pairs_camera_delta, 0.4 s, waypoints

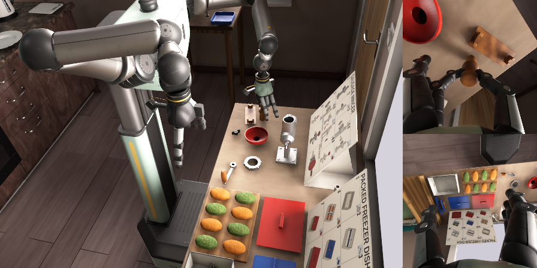R -38 22 995, 11 73 67, 27 -67 69, 126, tips 0 -75 145, 23 74 147, 0 74 147, -23 74 147. L 278 -125 1679, 12 73 67, -37 -60 71, 16, tips 0 18 144, 23 -79 145, 0 -16 146, -23 -87 141. Base. Camera 1154, -11 -73 -67

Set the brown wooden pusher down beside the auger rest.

R: position x=+0 y=+0 z=+0 rotation rx=-0.1 ry=+0.1 rz=+0.0 | L: position x=+0 y=+0 z=+2 rotation rx=-1.2 ry=+0.5 rz=-0.4 grip=-15 thumb thumb_x=+0 thumb_y=-14 thumb_z=-5 index index_x=+0 index_y=+0 index_z=+0 middle middle_x=+0 middle_y=+22 middle_z=-10 ring ring_x=+0 ring_y=-1 ring_z=-1 | base forward=+0 left=+0 turn_left=+0.0
